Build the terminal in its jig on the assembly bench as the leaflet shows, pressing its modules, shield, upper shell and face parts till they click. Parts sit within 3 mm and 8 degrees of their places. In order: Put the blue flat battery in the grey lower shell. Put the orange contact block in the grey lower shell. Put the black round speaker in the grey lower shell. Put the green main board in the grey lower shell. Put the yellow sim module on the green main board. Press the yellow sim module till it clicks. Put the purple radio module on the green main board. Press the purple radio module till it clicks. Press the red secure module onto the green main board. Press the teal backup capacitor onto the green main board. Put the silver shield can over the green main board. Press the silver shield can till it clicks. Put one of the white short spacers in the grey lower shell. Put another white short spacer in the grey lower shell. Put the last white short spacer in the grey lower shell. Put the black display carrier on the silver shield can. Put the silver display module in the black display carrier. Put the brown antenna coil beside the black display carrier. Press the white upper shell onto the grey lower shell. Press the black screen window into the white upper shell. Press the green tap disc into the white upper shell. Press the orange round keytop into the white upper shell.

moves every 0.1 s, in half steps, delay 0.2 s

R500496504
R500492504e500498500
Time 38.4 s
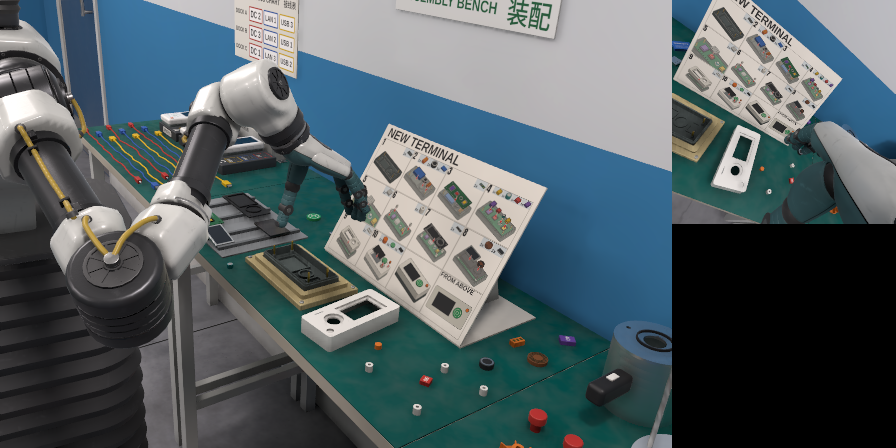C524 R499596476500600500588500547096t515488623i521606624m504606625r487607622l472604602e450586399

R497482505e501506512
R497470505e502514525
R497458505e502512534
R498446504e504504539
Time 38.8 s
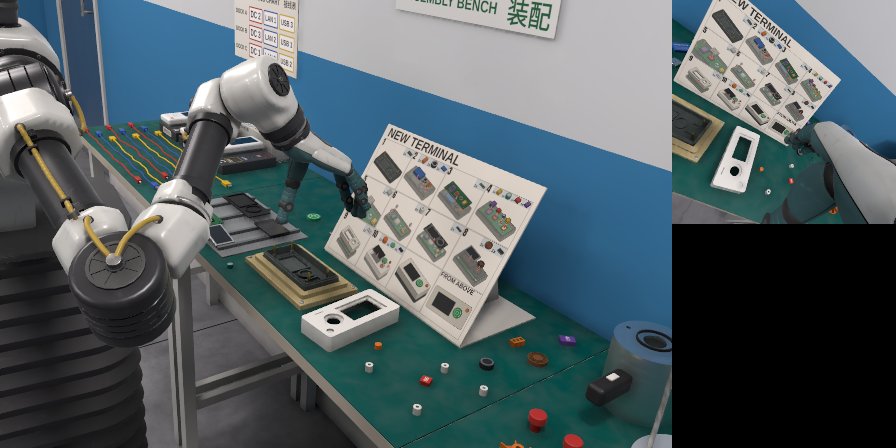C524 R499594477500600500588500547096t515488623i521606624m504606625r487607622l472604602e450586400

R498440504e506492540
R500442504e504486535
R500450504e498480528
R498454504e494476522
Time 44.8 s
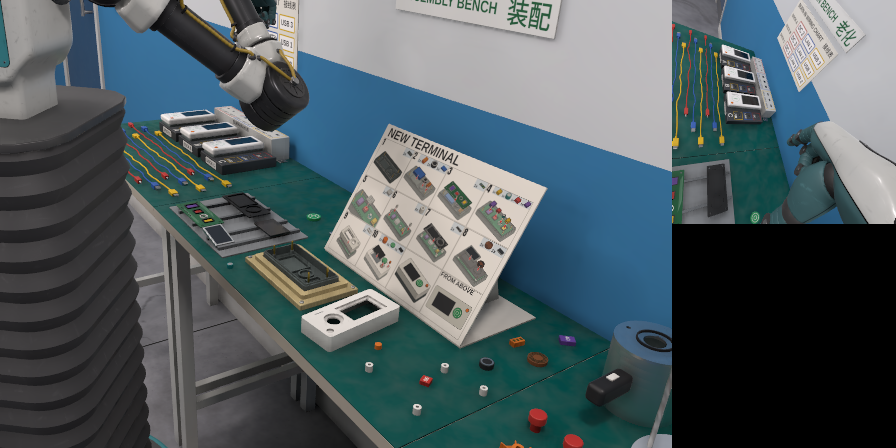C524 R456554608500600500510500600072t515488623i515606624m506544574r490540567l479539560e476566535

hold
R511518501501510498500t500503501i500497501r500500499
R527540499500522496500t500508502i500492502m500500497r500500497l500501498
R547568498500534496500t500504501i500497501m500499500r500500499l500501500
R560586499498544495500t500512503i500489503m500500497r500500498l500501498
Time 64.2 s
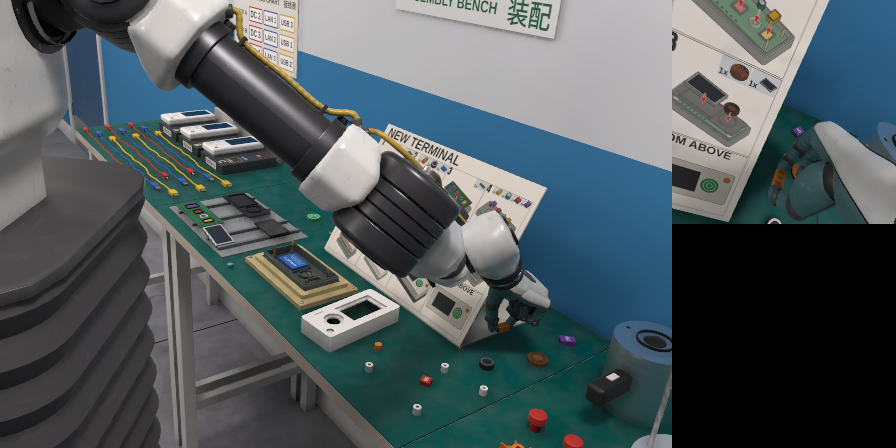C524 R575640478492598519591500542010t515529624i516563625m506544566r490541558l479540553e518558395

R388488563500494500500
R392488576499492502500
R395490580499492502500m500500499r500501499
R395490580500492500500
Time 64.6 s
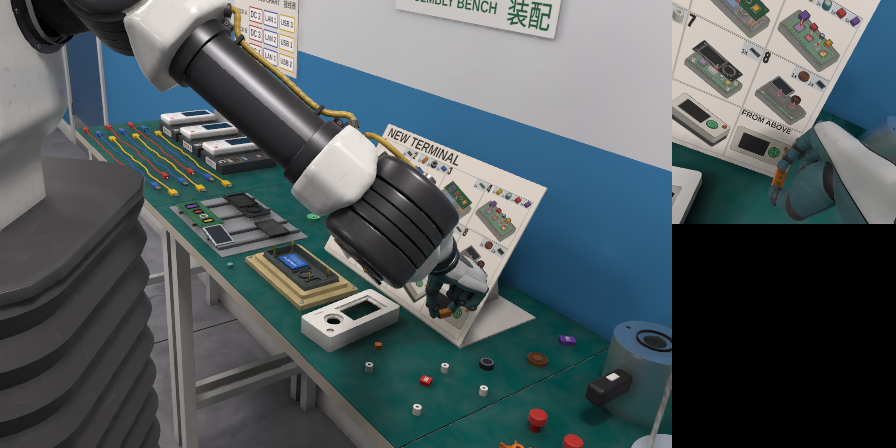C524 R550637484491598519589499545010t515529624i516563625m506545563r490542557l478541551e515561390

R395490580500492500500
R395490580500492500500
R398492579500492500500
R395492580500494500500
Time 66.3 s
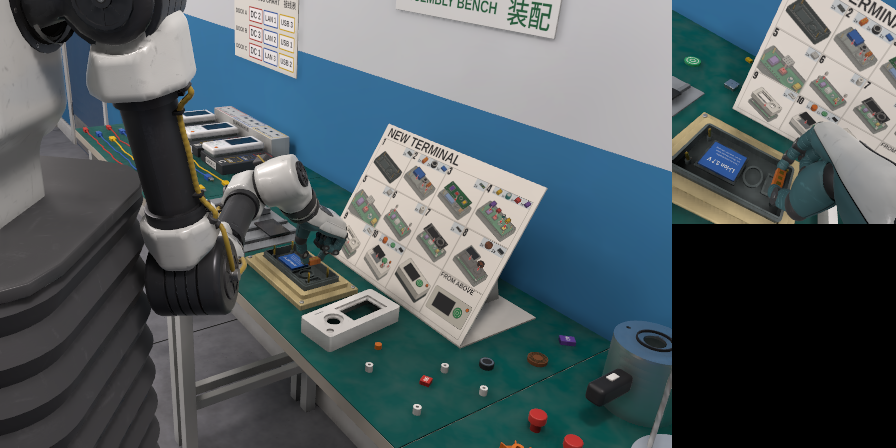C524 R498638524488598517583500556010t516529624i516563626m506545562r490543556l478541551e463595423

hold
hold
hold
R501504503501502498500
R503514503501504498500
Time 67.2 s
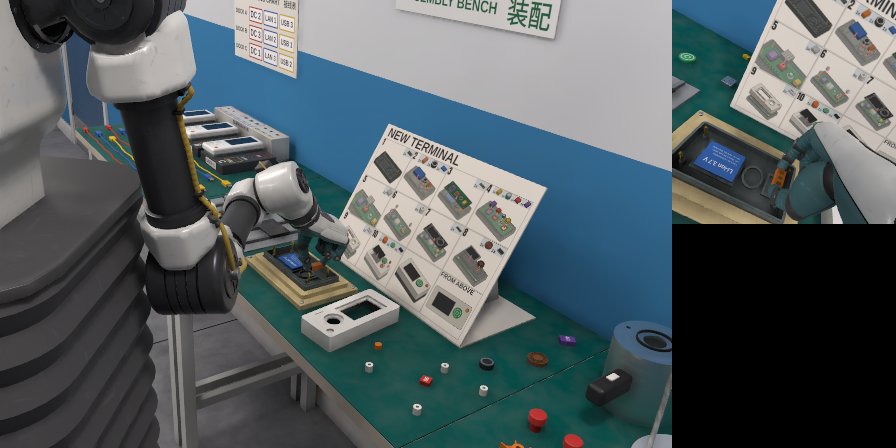C524 R499642524489598517584500555010t516529624i516563626m506545562r490543556l478541551e463595424

R498516499
hold
hold
hold
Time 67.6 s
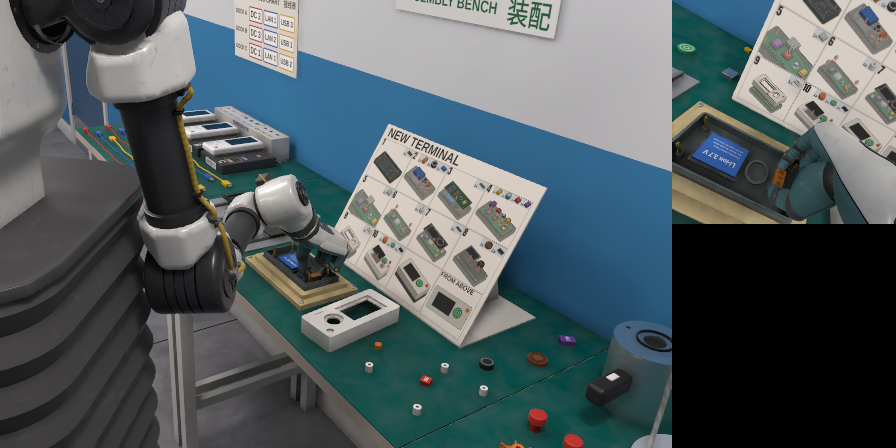C524 R499647524489598518584500555010t516529624i516563626m506545562r490543556l478541551e462595424

hold
R498498499500502500500
hold
R497500501
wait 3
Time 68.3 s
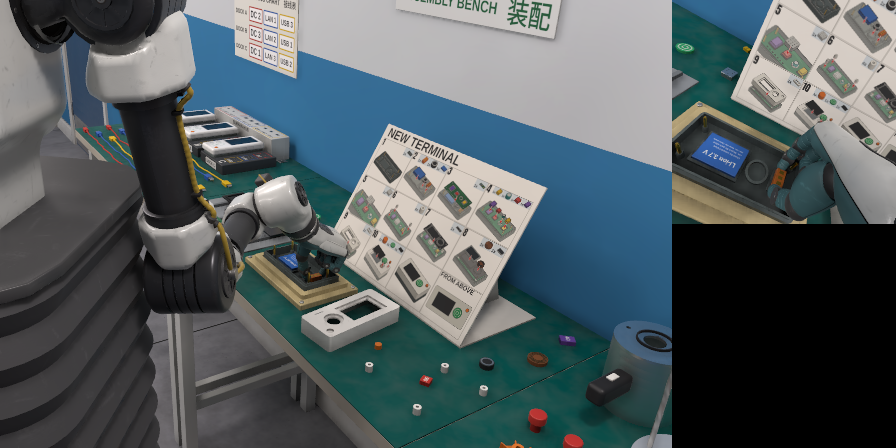C524 R499647524489598518584500554010t516529624i516563626m506545562r490543556l478541551e462595424

R498496499t501505499i500494498
R498494499t500499500i500499500
Rt500498500i500502500
R498490499t500496500i501504500
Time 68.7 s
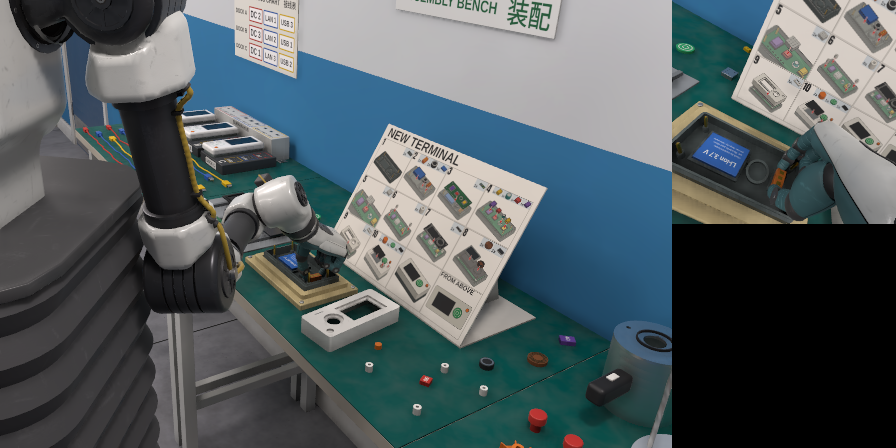C524 R498647524489598518584500554011t516528624i516563625m506545562r490543556l478541551e462595425

R498470499i500504500
R503448497t500499500i500504500m500500501r500500501l500500501
R524440482498500499500i499502500m500499506r500500503
R549448461496498498500t499500500i499502500m500500507r500499503l501498505
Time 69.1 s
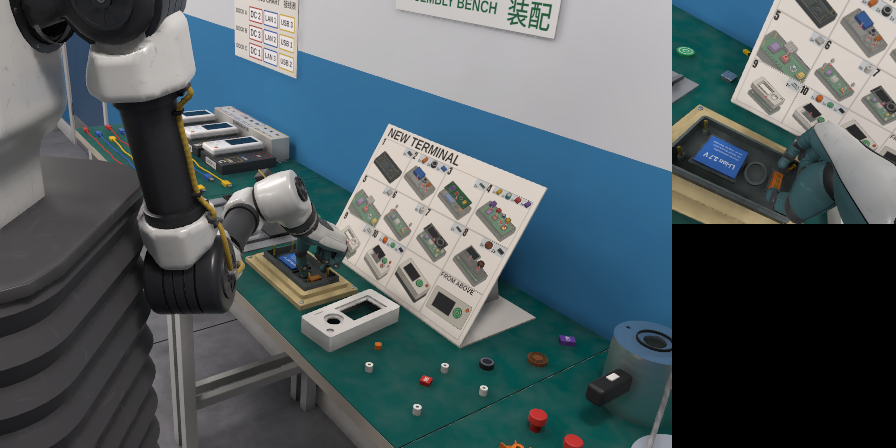C524 R498643524489598518584500554017t516524624i516567626m506545562r490543556l478541551e462595424

R575472438495498497500m500500506r500498507l500499503
R591494425493500497500t499499500m500500506
R598508420491500496500m500499504r500500504l501498503
R600510421492498494500t500499500i500501500m500499503r500500502l501498503
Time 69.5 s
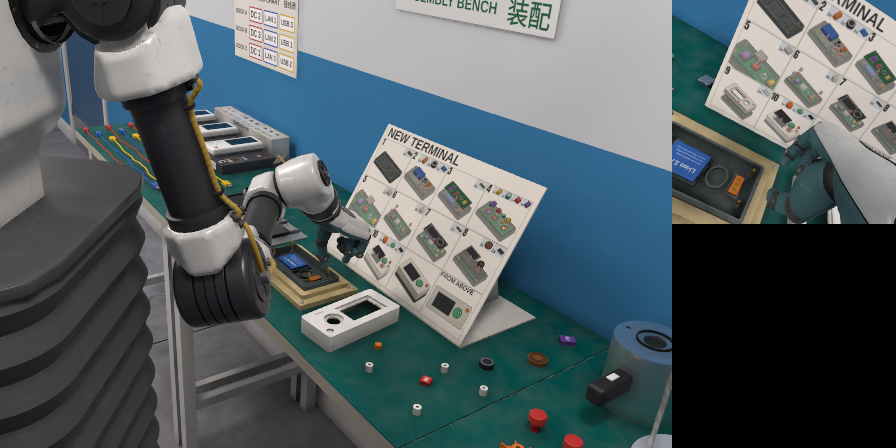C524 R510636515490598515584500555017t515524624i515569626m506544570r490541562l478540555e473593417

R598510422494498495500m500500502r500500502l501499503
R598508420494500495500t500499500
R598508420494500495500
R600510421492500494500t500499500i500501500l500501501
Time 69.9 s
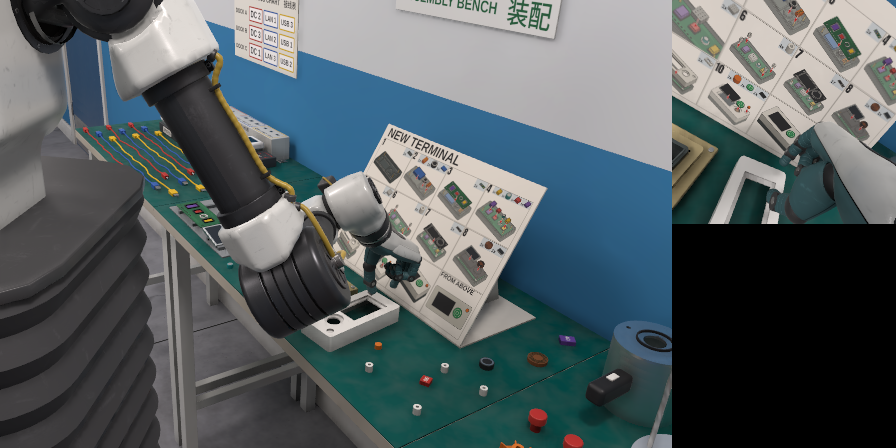C524 R531638498493599510583500555018t515524624i515571626m507543574r490540565l479538558e494583403

R600510421492500494500
R599510422494500495500t500499500
R599510422494498495500
R593510426494498495500
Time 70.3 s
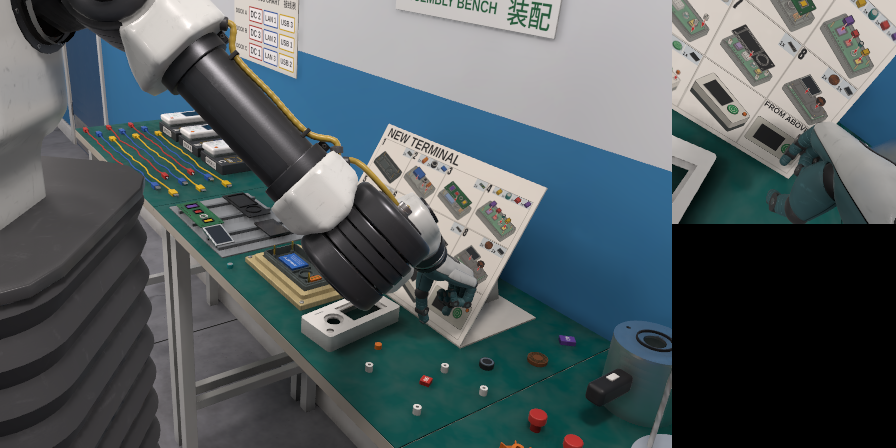C524 R553641482497600505583500556020t515523624i515572626m507543574r490541566l479539559e511567393

R566518447495500496500
R536526470496500498500
R511520490
R501506498
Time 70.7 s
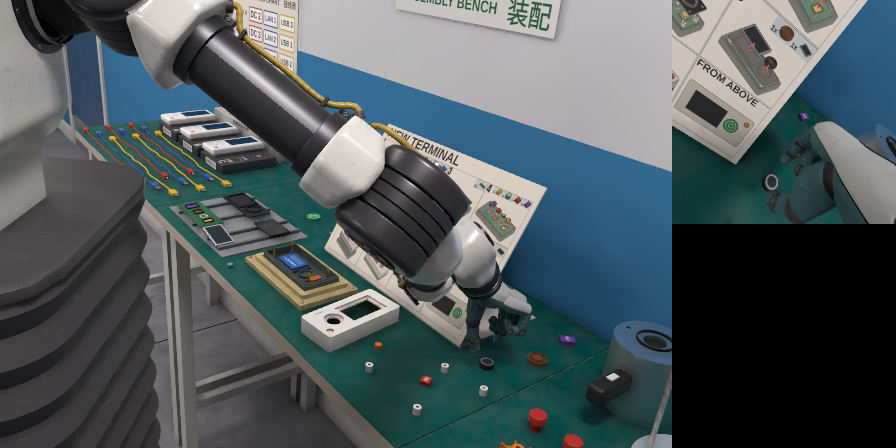C524 R570645469499600501583500556020t515522624i515572626m507543574r490541566l479539559e518556390

hold
hold
R497506503499502497500
R494516504
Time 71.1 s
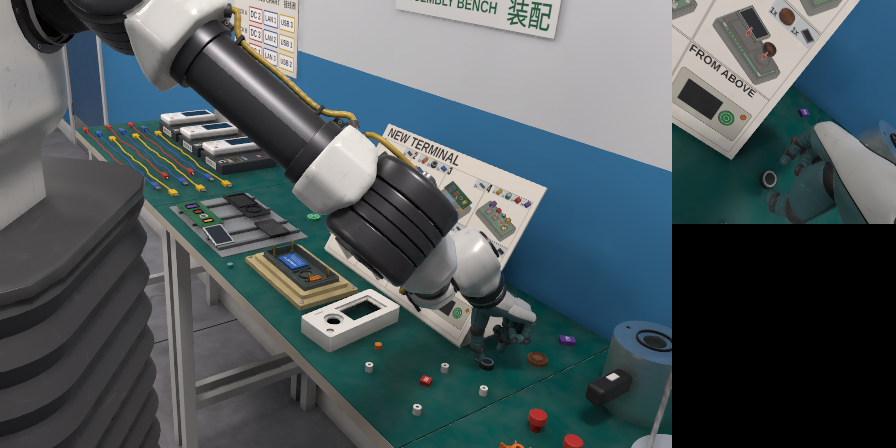C524 R571647468499600500582500557020t515522624i515572626m507543574r490541566l479539559e517559391

R494520504
R497518503
R497510501
R497504501t500505500i500494500
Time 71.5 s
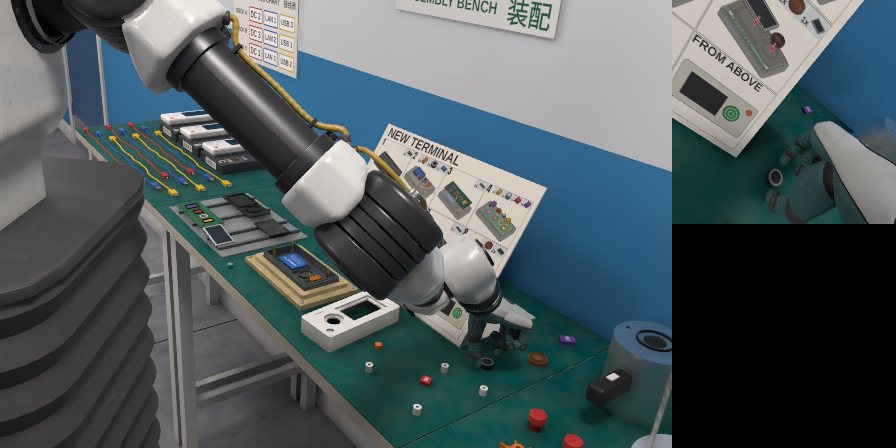C524 R570650468500600500583500556020t515522624i515572626m507543574r490541566l479539559e514563392

hold
R497500501i500494499
Rt500504500i500494499
Ri500495500
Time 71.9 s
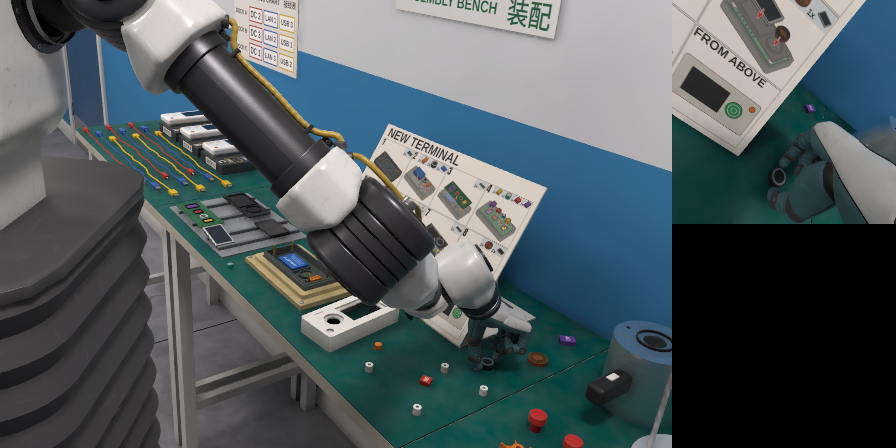C524 R570652468500600500583500556014t515526624i515567626m507543574r490541566l479539559e512566393

Rt500503500
R498498499t500502499i500498499
Rt501506499i501494498m500500498r500500498l500500499
R498496499t501510497i502490496m500500497r500500497l500500497
R497488501l501500497
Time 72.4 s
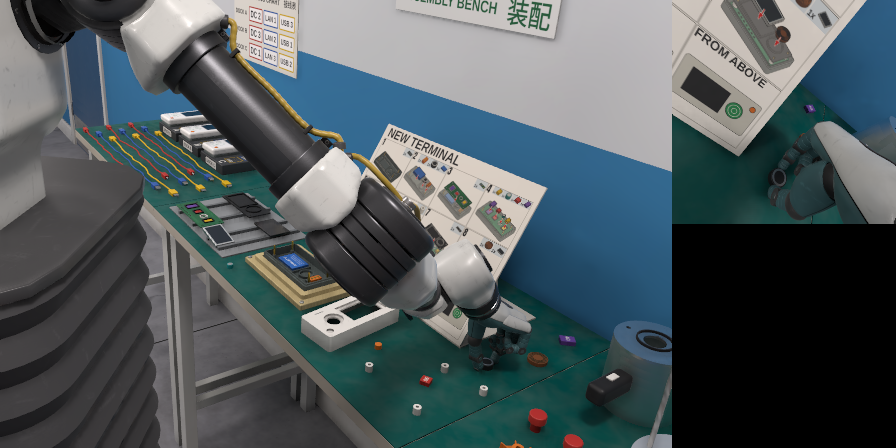C524 R570652468500600500583500556011t515528624i515564626m507543574r490541566l479539559e512566393

R497474501t500511497i501489497m500500497r500500497
R496456498t501511497m500500497r500500497l501501498
R475450487500508500500m500500497l500500498
R443456467500524500500m500500497r500500497l500500498
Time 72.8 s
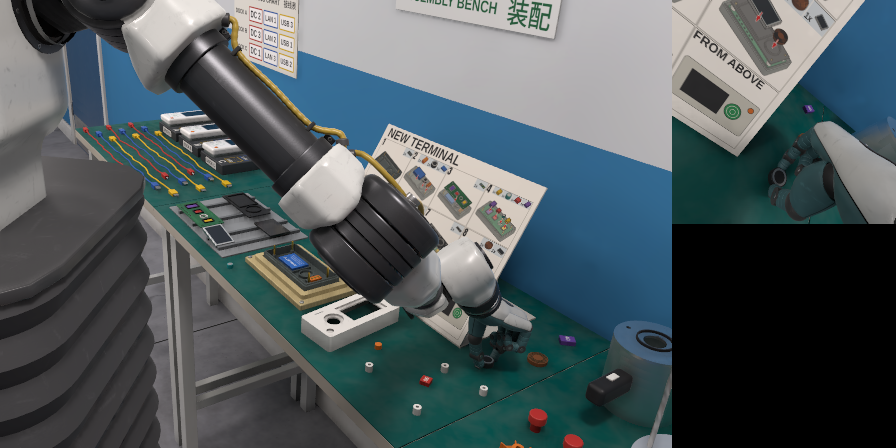C524 R570650468500600500583500556009t515529624i516563625m507544571r490540563l479539556e514564392

R415468450500534500500m500500497l500500498
R402476440500540500500
R399480438499544502500m500500497r500501497l500501498
R397482437499546502500
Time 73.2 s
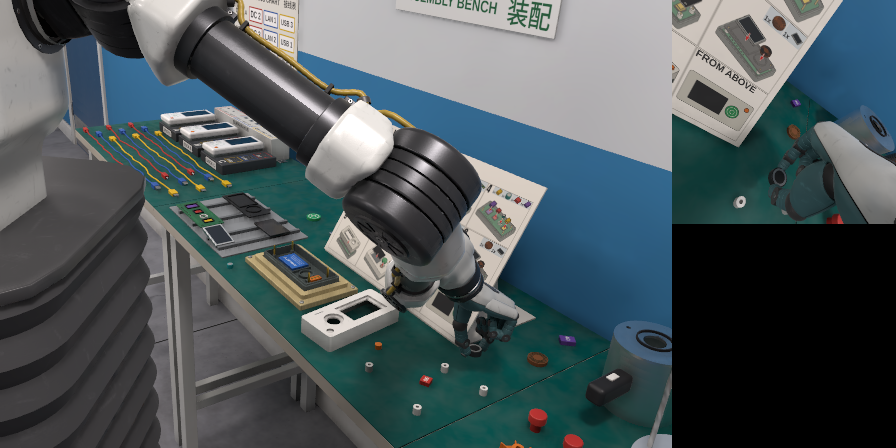C524 R561642462501600500590499544009t515529624i515563625m507544567r490540559l479540554e520549385

R399484438497544501500
R399484436497544501500m500501498r499501499l500501499
R412486447498538499500
R431490459500530500500
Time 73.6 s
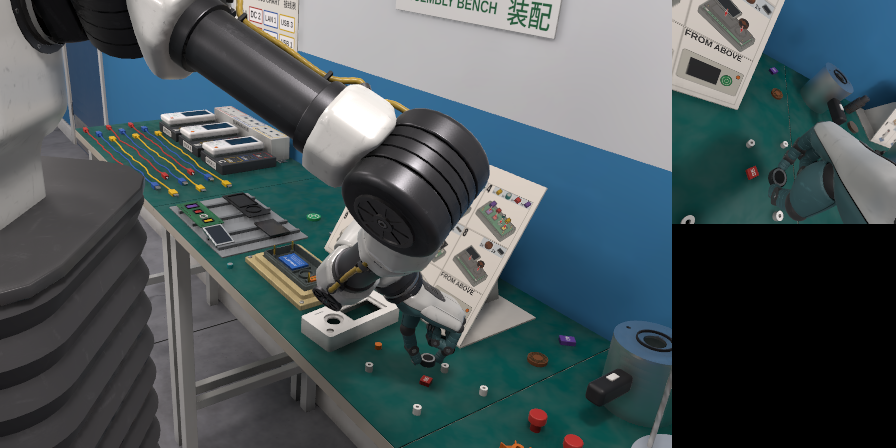C524 R540639449501600500599499514009t515529624i515563625m507544564r490541557l478541552e518546378

R454494476499518502500r500502499
R478496490
hold
hold
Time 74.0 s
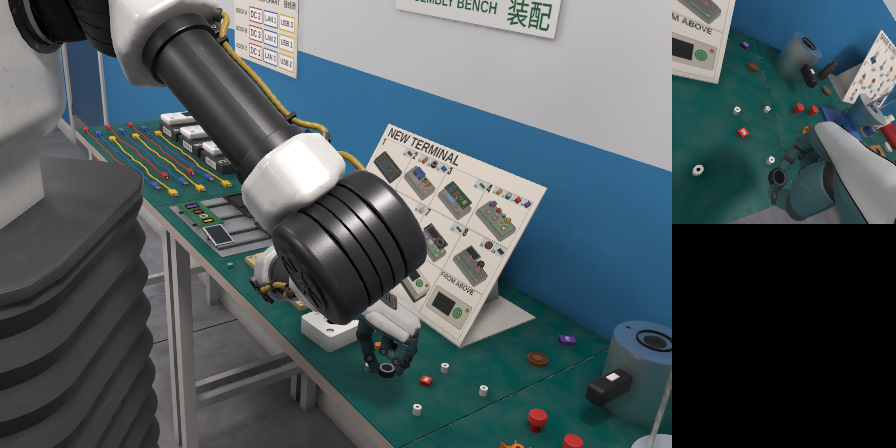C524 R526637439501600500600499493010t515529624i515563625m507545563r490542556l478542551e506556368

hold
hold
hold
R497498503
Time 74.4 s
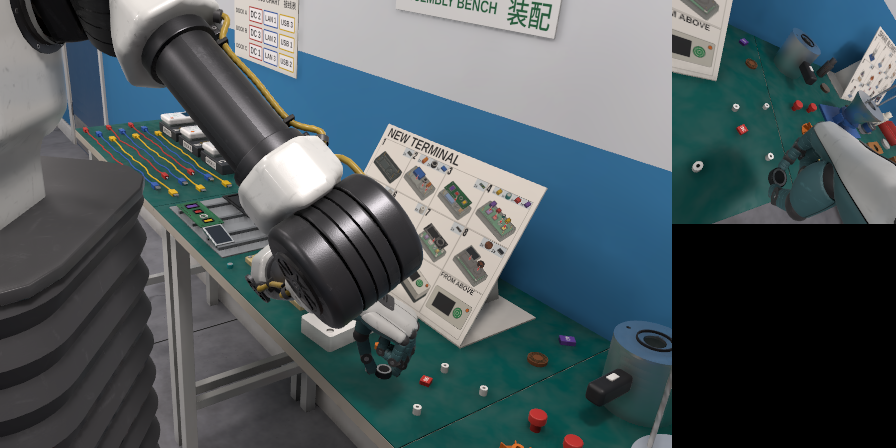C524 R525637439500600500600500492010t515529624i515563625m507545563r490543556l478542551e506556368

R496500505
hold
hold
hold
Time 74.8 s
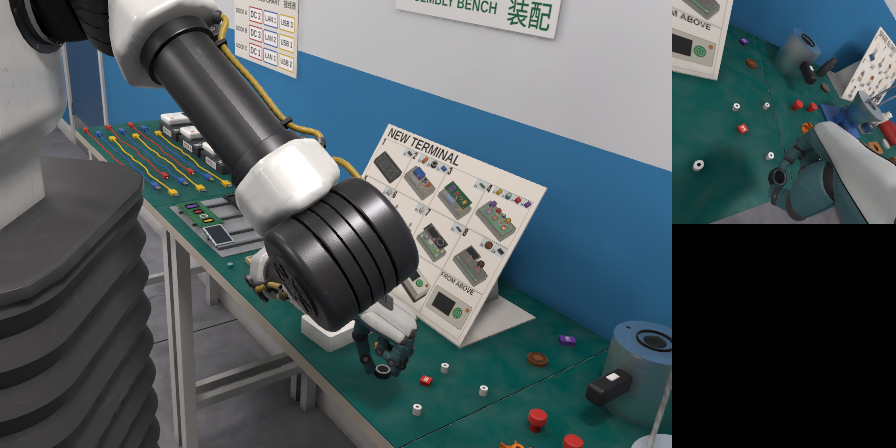C524 R525637439500600500600500492010t515529624i515563625m507545563r490543556l478542551e505556367

B501500503
B507500512
B515500527
R498498508 B522500542
R499498511498502499500 B529500555
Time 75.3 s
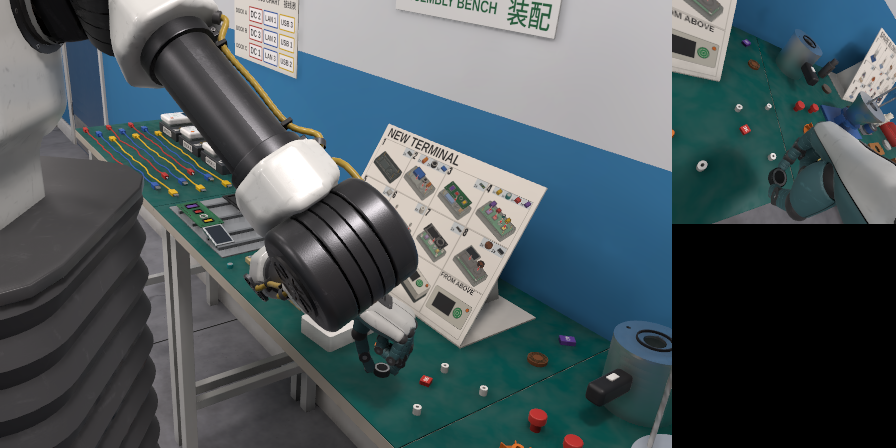C524 R525637441500600500600500494010t515529624i515563625m507545563r490543556l478542551e505557370

B534501564
B537501570
B538501573
B539501573
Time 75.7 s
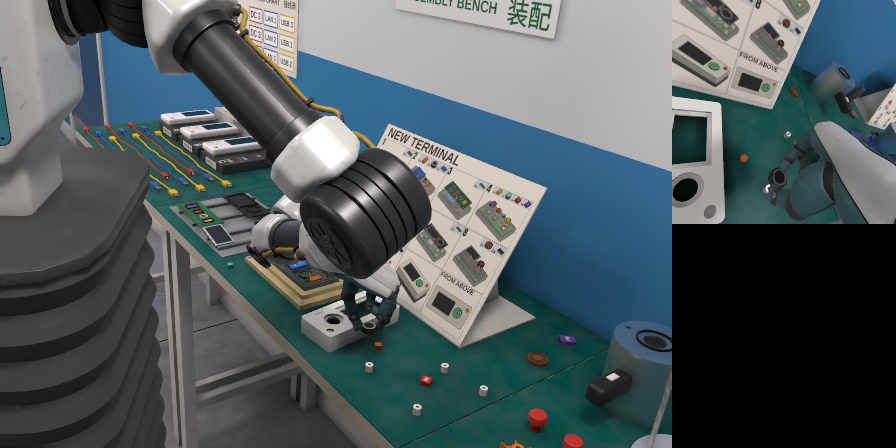C524 R520637472500600500600500508010t515529624i515563625m507545563r490543556l478542551e511558398

B537501569
B532501561
B527501552
B520500537
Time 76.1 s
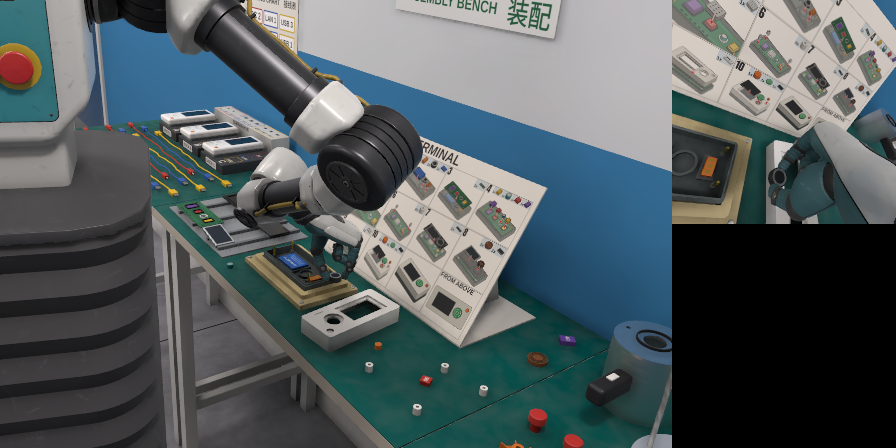C524 R506637511501600500596500529010t515529624i515563625m507545563r490543556l478542551e513557436

B512500523
hold
hold
Rt500510498i502489497
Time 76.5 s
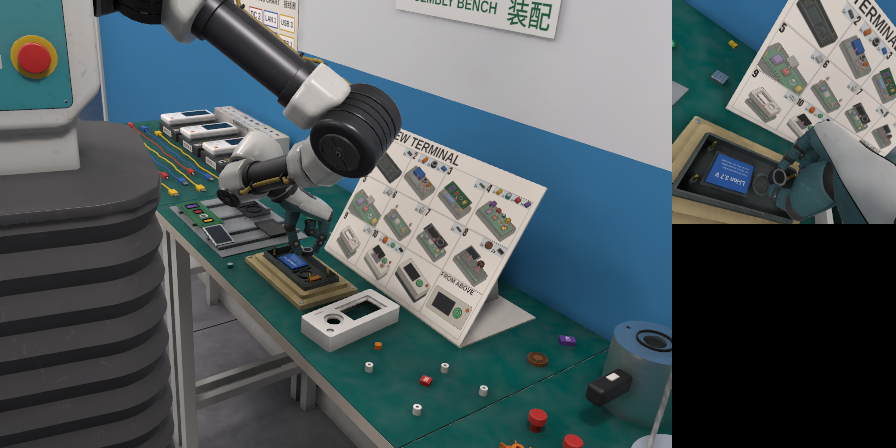C524 R493637531501600499592500540010t515529624i515563625m507545563r490543556l478542551e510557457

hold
hold
hold
hold
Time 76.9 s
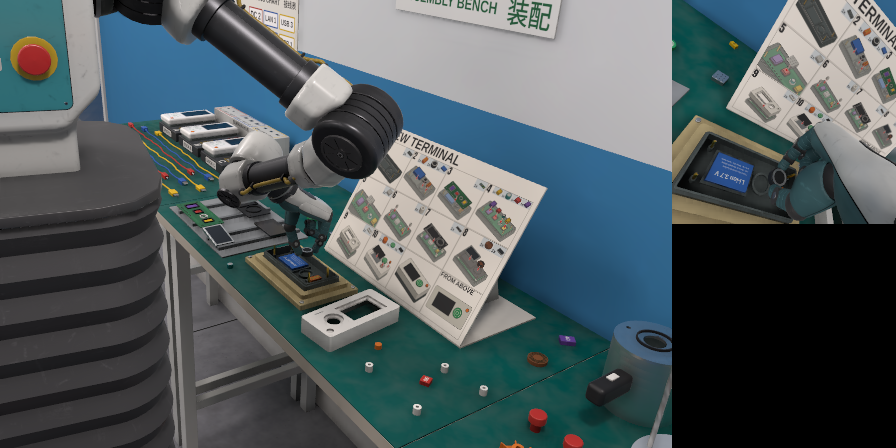C524 R494637530501600500592500540010t515529624i516563625m507545563r490543556l478542551e510557458

hold
R496498498
hold
R497498501
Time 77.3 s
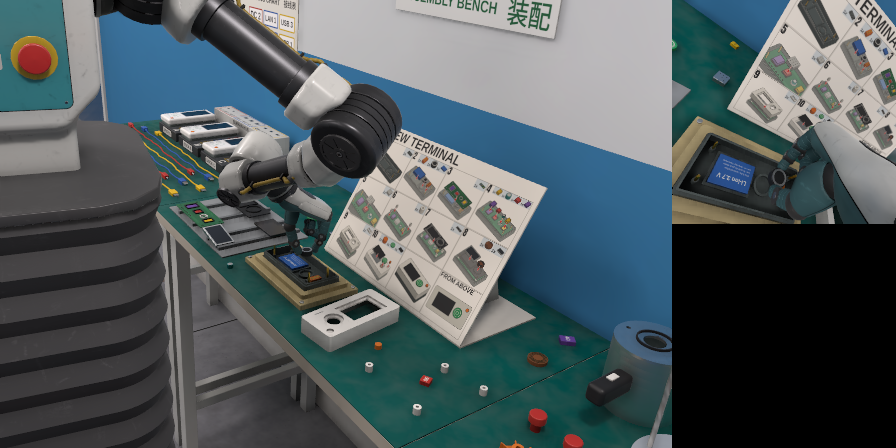C524 R494637531501600500592500540010t515529624i516563625m507545563r490543556l478542551e510557458

R498502499
R499508497500498500500
R499508497
R498502499500498500500
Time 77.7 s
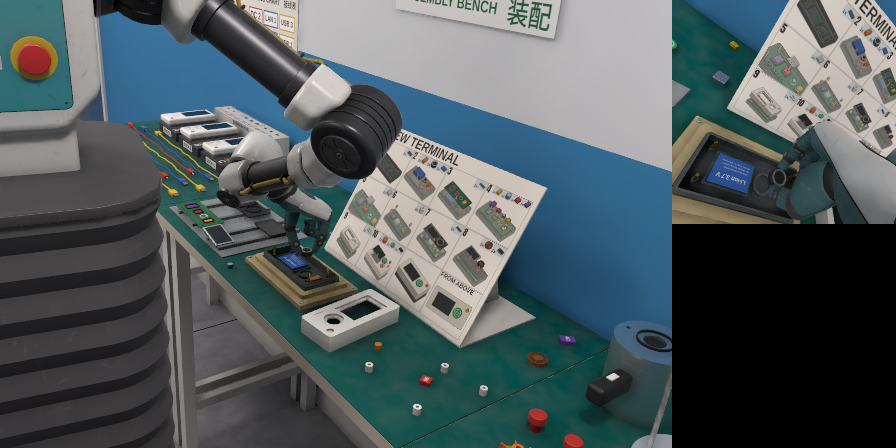C524 R494637530501600500592500540010t515529624i516563625m507545563r490543556l478542551e510557457

hold
hold
hold
Rt501511497i501490497
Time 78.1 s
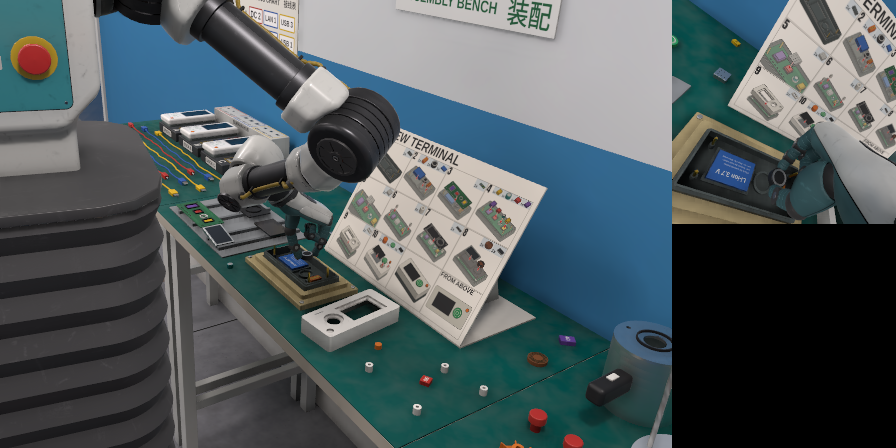C524 R494638530500600500591500541010t515529624i516563625m507545563r490543556l478542551e509558456

hold
R498498504
hold
hold
hold
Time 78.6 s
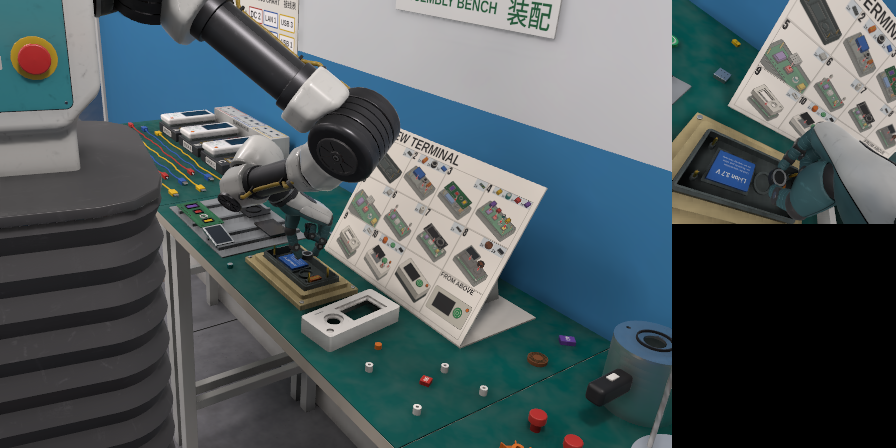C524 R494638530500600500591500541010t515529624i515563625m507545563r490543556l478542551e509558456

R495510502
R497524503
R497528503
R497524501
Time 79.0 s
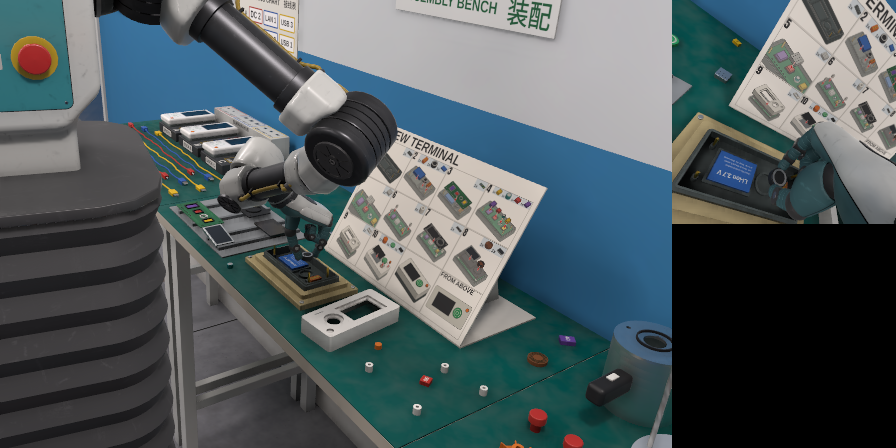C524 R494640531500600500591500541010t515529624i515563625m507545563r490543556l478542551e508559456

R497522501
R497520501
R497512501
hold
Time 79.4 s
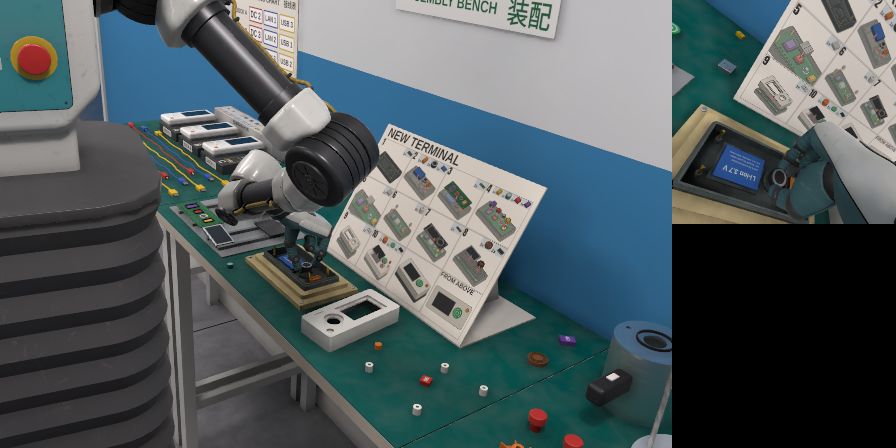C524 R494646531500600500591500541010t515529624i515563625m507545563r490543556l478542551e502566453

hold
hold
R498498499499500502500
hold
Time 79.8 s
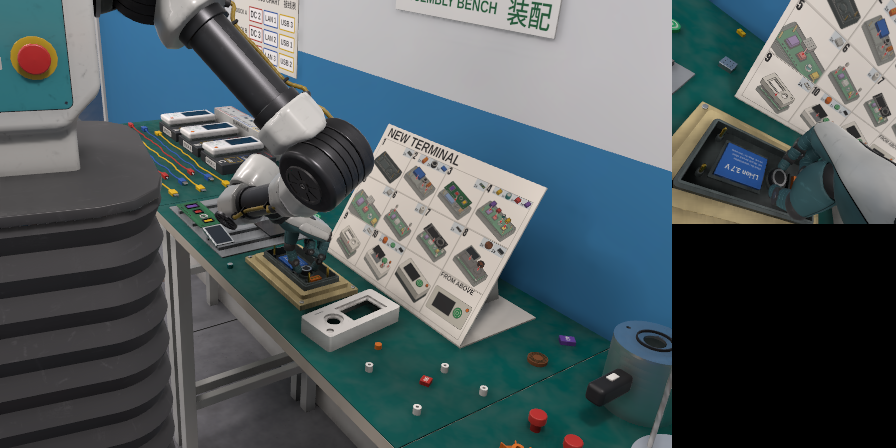C524 R494647531500600500591500541010t515529624i515563625m507545563r490543556l478542551e501567452

R498500499
hold
R497500501
hold
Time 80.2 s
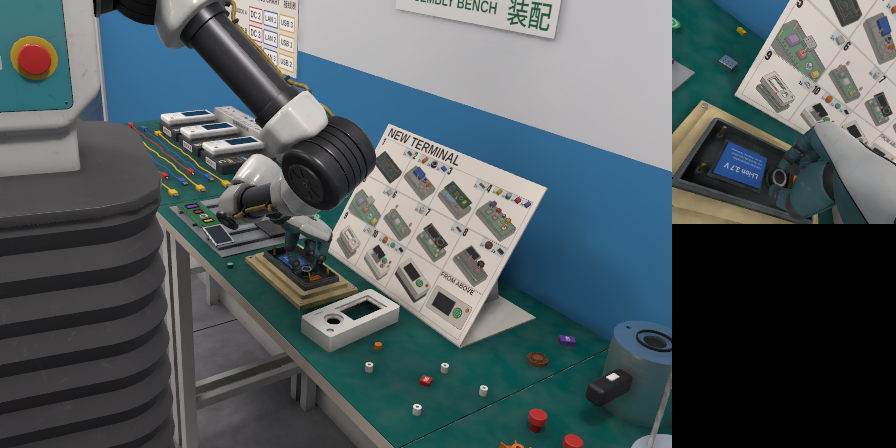C524 R494647530499600499591501541010t515529624i515563625m507545563r490543556l478542551e501567452

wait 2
Rt501506499i501495499
R497496501t499500500i500499500
R497494501t500498500i500502500
R498490499t500496500i500504500
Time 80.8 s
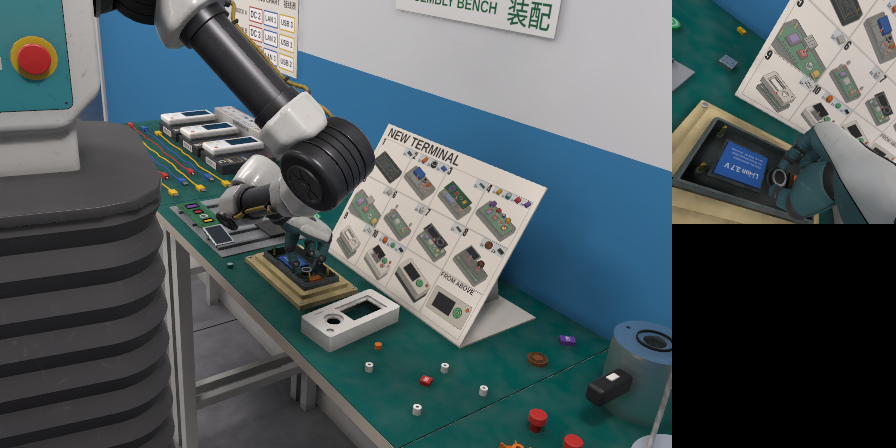C524 R494647530499600500591501541010t515529624i515563625m507545563r490543556l478542551e501567452

R498476499
R497460501m500500501r500499501l500500501
R497452503i500501500m500499505r500498504l501498503
R497454501i500501500m500498507r500499503l501498505
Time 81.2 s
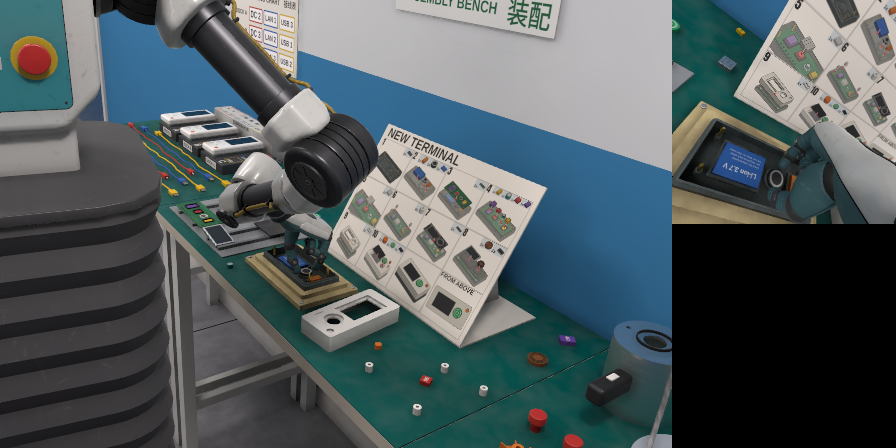C524 R494645530499600500591501541015t514525624i515567625m507545563r490543556l478542551e503565453

R497472501m499498508r500498506l500499503
R497488501i500501500m500499504r500499504l500500502
Rm500500502r500500504l500500502
Rm500500502r500500502
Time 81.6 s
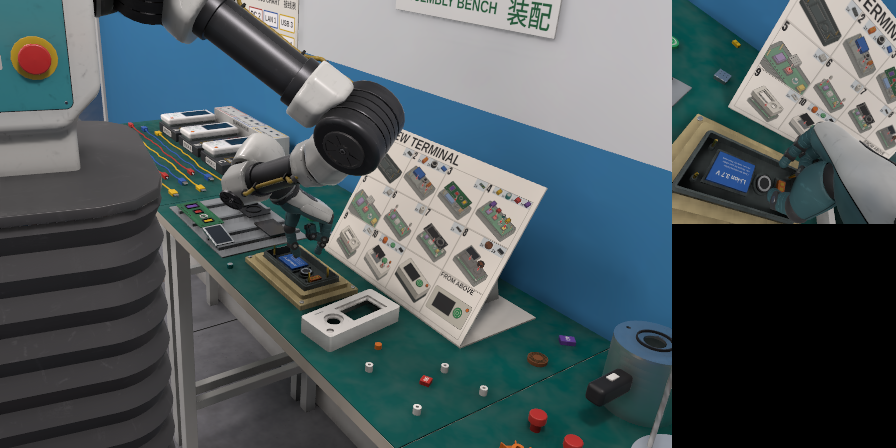C524 R494637530499600500591501541016t514525624i515568625m507543570r490541560l478540555e511556458

Rr500500502l500500502
Rt501499500i500502500
Rt500491502i499511502m500501501
Rt500479502i499523502r500500501
Rt500470500i500530499m500501501l501500501
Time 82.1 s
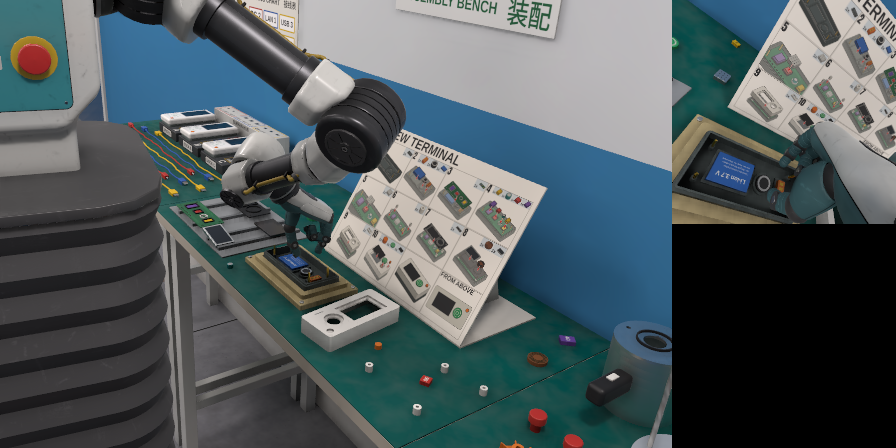C524 R494637530499600500591501541016t515525624i515569625m506542573r490541564l478540558e511555458

Rt501472497i501524496
hold
Rt500492498l500499501
hold
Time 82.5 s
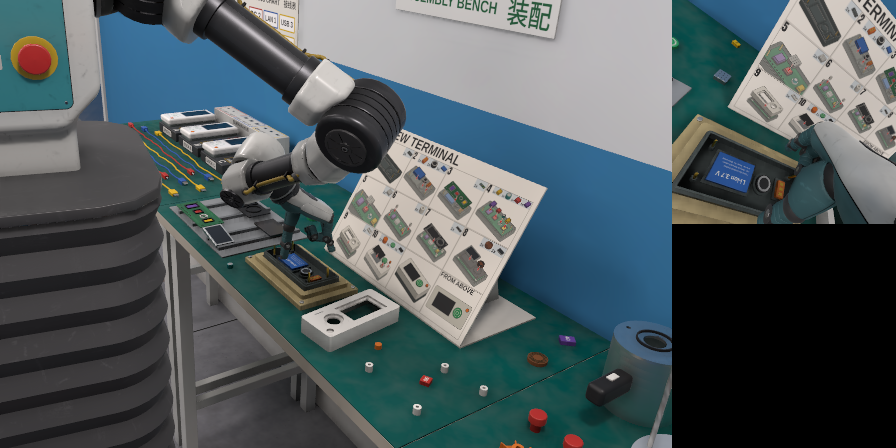C524 R494637530499600500591501541061t515495625i515599626m506543574r490541565l479540559e511555458

hold
Ri500503499
hold
R494498504t500502501i500501500
R481498518501500498500
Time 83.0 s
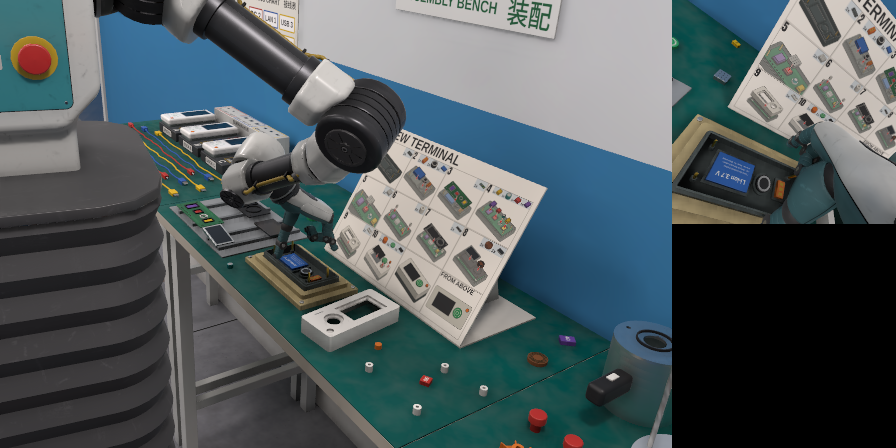C524 R494637530499600500591501541071t515488623i515604624m506543574r490541566l478539560e511555458

R463500538t500505501i500496501
R440502563501500498500t500504501i500496501
R424504580t500507502i500491502m500500499l501500499
R413504590t500505500i500494500m499500500l501500500
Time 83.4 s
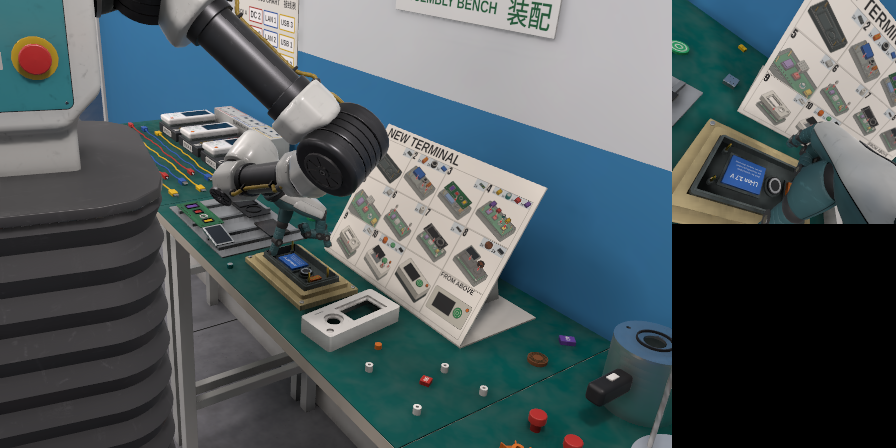C524 R489638535500600500591500541067t515491624i515602625m506543574r490541566l478539560e505563457

R411504593t500509500i500495500
R411504593t500507499i500498499m500500501
R414504592t500507497i500495498
R414504592t500505496
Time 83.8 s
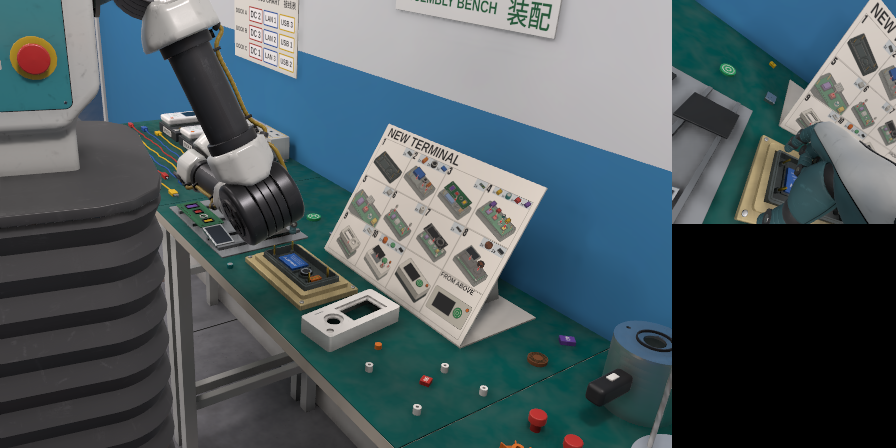C524 R472639554500600500591500541054t515500625i515594626m506543574r490541566l479539559e478587465

R411504593t500505493i500493493
R412504592500496500500t500503493i500495492
R412506592502492501500t500505492i500491486
R414508591502488501500t500509493i500493495
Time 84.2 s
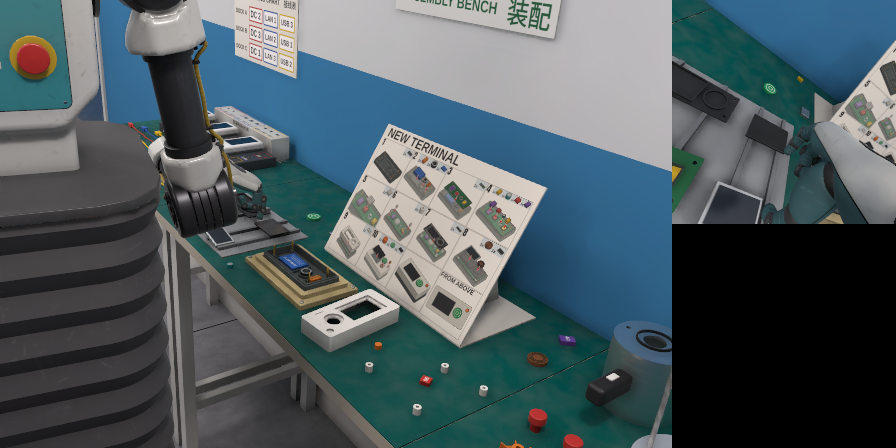C524 R454640573500600500591500542042t516508619i516586621m506543575r490541566l479539559e453595482

R414508591502486501500t500509497i500494500m500500498r500500499l500501498
R416508587502484501500t501508493i501493496m500500499r500500501l500501500
R423510581502482501500t500499499i500500498r500499500
R446520556502486501500t500503500i501496498m500500498r500500498l500500499
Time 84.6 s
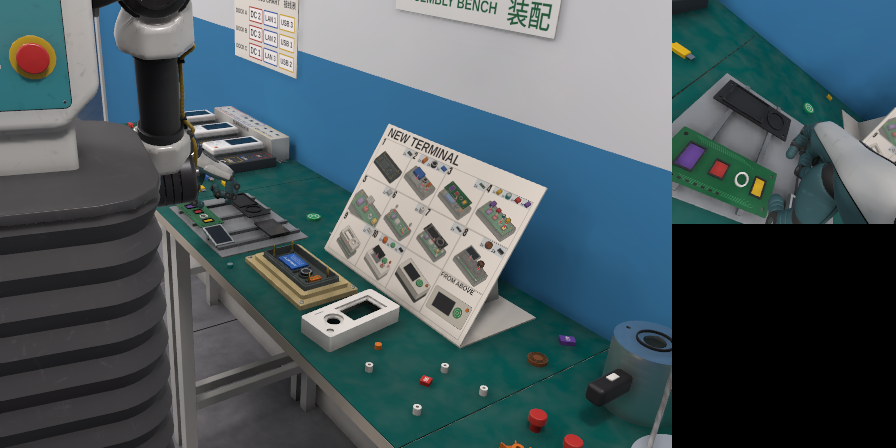C524 R437643592500600500587500549028t516517612i516577614m506544574r490541565l479539559e435592499

R469528530502492501500t500503498i500497498m500500501r500500501l500499501
R490522508t499500500i500500499m500500501r500500501l500499500
Rt501508496i502492494m500500499r500500499l500500499
Rt501502498i501498499m500500501r500500501l501500500
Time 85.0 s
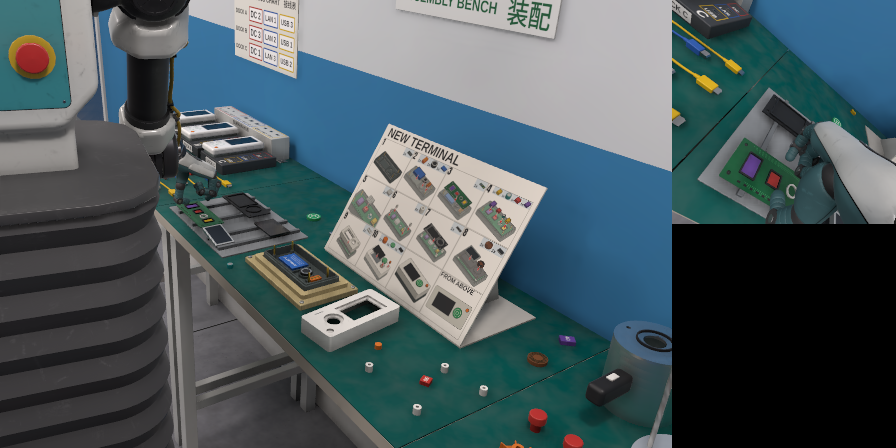C524 R426648602500600499582500557022t516521609i516572609m506543573r490540565l479539559e425586510

Rt500498500i501494497m500501500r500500499
R499498497t501504497i501492498m500500498r500501498l500501498
R500502496t500501499i499502501m500500501r500500501l500500501
R503512493501500498500r500500501l500500501
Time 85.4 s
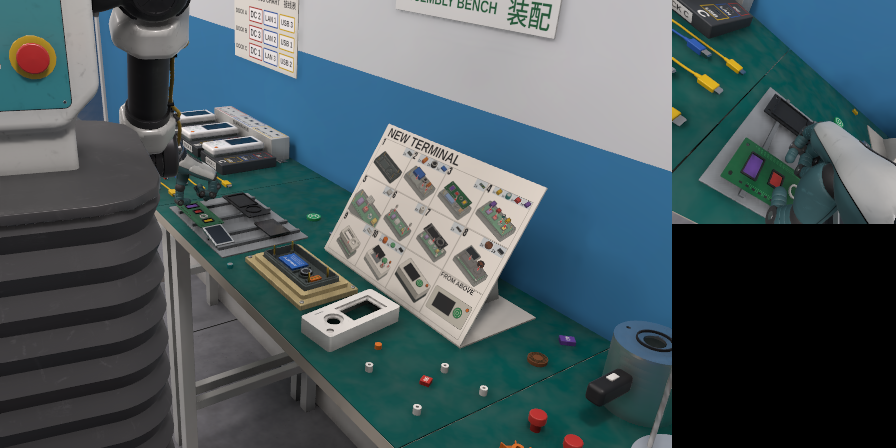C524 R427648602500600500583500556019t516522608i518568606m506544574r490540565l479539559e425586511

R506518492i499506502m500500502
R505520494
R502514496t500499500
R499508497
